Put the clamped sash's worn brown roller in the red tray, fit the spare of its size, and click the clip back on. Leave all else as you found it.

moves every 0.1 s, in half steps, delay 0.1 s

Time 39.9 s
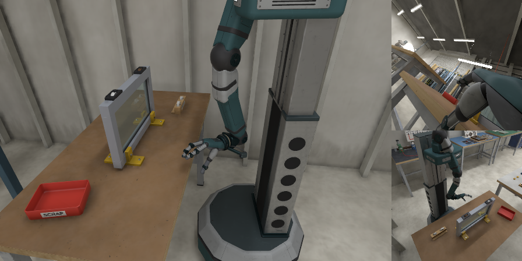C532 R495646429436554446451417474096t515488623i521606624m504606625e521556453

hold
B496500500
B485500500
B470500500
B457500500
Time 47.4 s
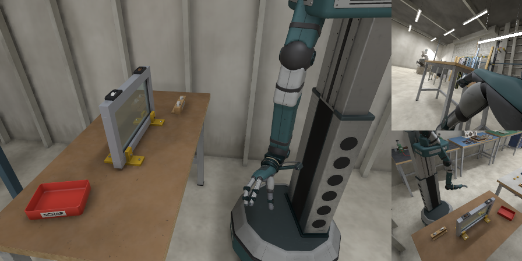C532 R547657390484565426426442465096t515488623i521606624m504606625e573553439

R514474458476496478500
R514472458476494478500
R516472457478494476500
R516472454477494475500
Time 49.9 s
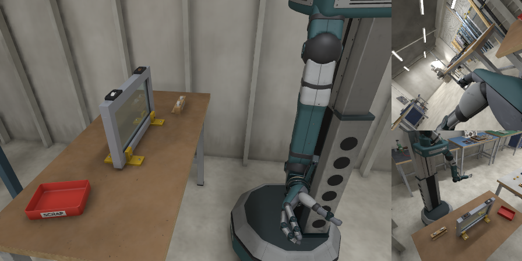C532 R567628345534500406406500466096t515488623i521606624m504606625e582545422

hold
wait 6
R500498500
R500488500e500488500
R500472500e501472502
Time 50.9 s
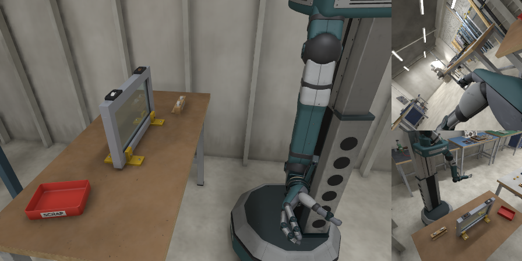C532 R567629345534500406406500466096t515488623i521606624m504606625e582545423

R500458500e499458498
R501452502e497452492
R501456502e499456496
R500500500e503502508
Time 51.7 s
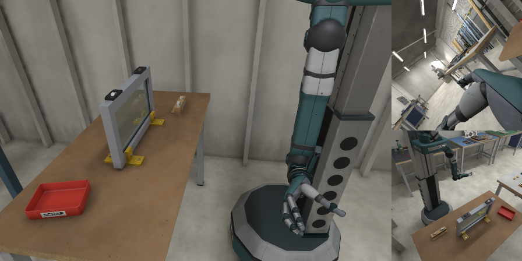C532 R567621345534500406406500466096t515488623i521606624m504606625e582537421

R498498501
R486500505500504500500
R473500507500506500500
R467500509500508500500
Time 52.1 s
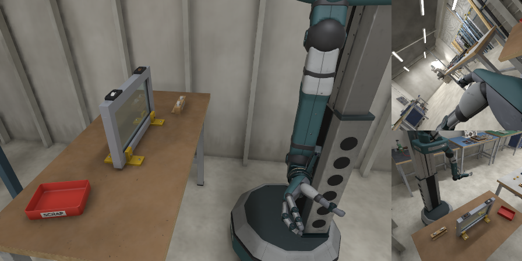C532 R566621346533500406406500467096t515488623i521606624m504606625e581537422

R467498509500508500500
R479498508
hold
hold
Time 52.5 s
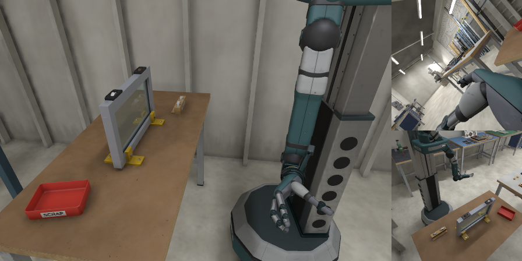C532 R560620347529500404404500471096t515488623i521606624m504606625e579537422

hold
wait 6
B500500499
B500500495
B500500489
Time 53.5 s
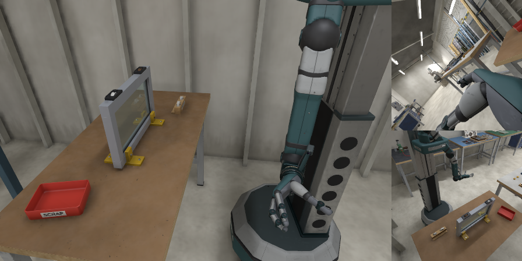C532 R560620348528500404404500472096t515488623i521606624m504606625e579537422

B500500482
B500500477
B500500472
B500500467
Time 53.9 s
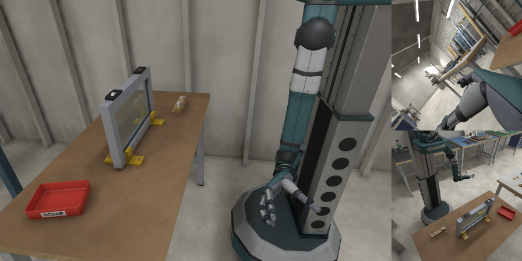C532 R554620350524500403403500476096t515488623i521606624m504606625e576537424

R498500501 B500500461
B500500457
R498500501500500500500 B500500452
B500500448
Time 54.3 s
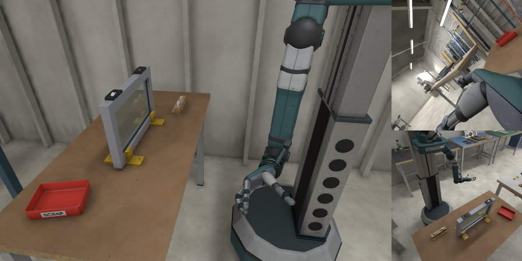C532 R538620359511500401401500489096t515488623i521606624m504606625e571537428

B500500443
B500500439
B500500435
B500500431
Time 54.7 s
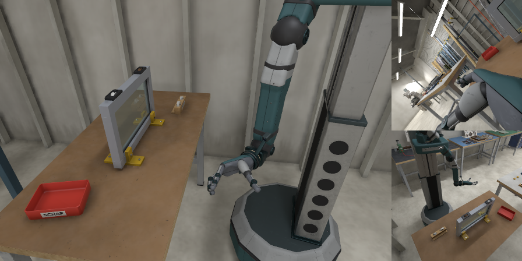C532 R522620372496500400400500504096t515488623i521606624m504606625e564537436

B500500428
B500500425
B500500422
R500500503 B500500420
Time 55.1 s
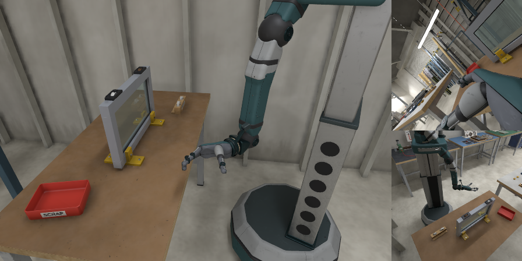C532 R499620397472500404404500528096t515488623i521606624m504606625e557537448

B500500418
B500500416
B500500415
B500500414
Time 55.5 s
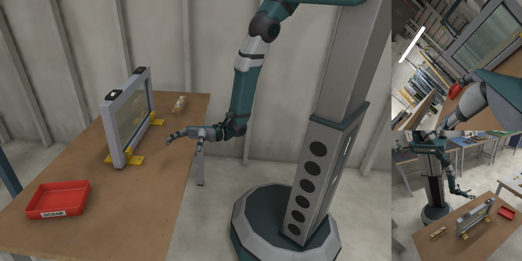C532 R484621427449500414414500551096t515488623i521606624m504606625e552537462

B500500413
B500500413
B500500414
B500500414
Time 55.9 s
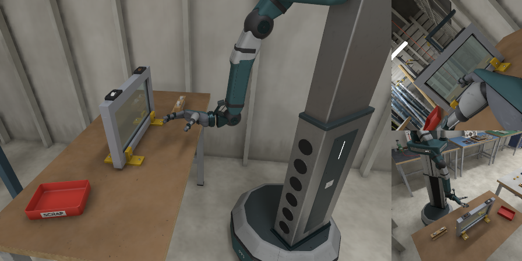C532 R476621462428500430430500572096t515488623i521606624m504606625e551537478

B500500414
B500500415
B500500418
B500500420
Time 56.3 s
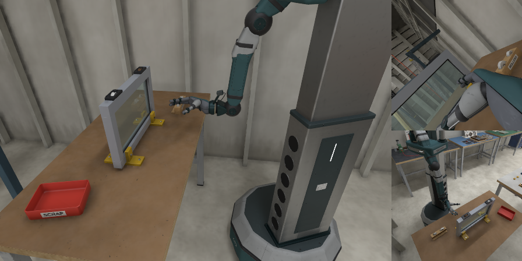C532 R477621493415500448448500585096t515488623i521606624m504606625e554537494

B500500422
B500500424
B500500427
R500498500 B500500430
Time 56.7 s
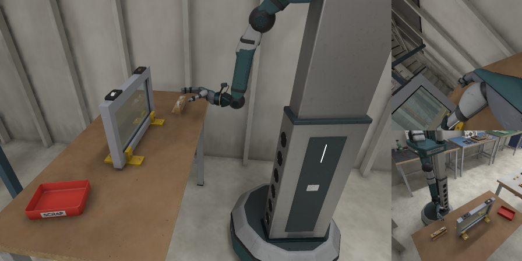C532 R487621528404500472472500596096t515488623i521606624m504606625e560537507

B500500434
B500500438
B500500443
B500500447
